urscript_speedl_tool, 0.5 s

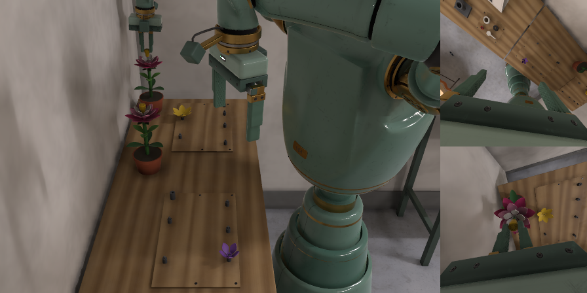R -262 605 1515, -5 100 1, 100 5 0, 19. L 27 370 634, 0 100 0, -44 0 90, 110. Base. Camera 858, 0 56 83, 100 -1 0

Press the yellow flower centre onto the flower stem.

speedl(in_tool([0.001, 0.004, 0.030, -0.01, 0.01, 0.00]), a=5) # right
rq_move(228) # right
speedl(in_tool([0.000, 0.000, 0.000, 0.00, 0.00, 0.00]), a=5) # left
rq_move(0) # left
set_base([0.000, 0.000, 0.000])
